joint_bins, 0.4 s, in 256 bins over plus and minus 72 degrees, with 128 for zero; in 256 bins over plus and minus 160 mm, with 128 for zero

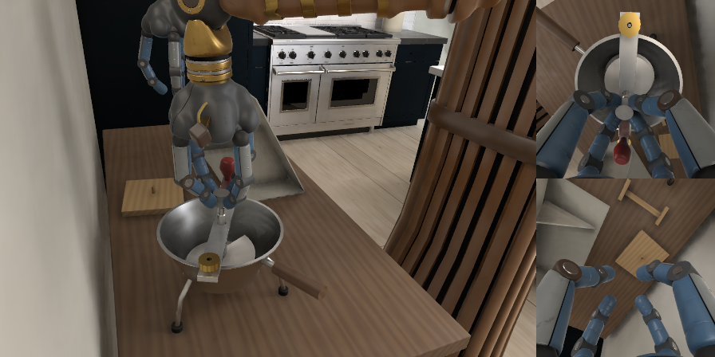R joints 1 11 7 93 -1 -105 11, 620 -302 278, 0 0 -100, 95 -32 0, 50, tips 0 -35 179, 34 0 179, 0 35 179, -34 0 179. L joints 17 34 -66 66 33 -86 -122, 653 41 199, -7 1 -100, 95 30 -7, 20, tips 0 19 178, 21 -1 179, 1 -20 180, -18 0 178. Torso joints 802. Camera 841 540 508, -42 -78 -47, -89 45 6

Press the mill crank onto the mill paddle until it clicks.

128 128 128 128 128 128 128 65 128 128 128 128 128 128 128 128 128 128 128 128 128 128 128 127 128 128 128 6 128 128 128 128 128 128 128 129 128 128 128 128 128
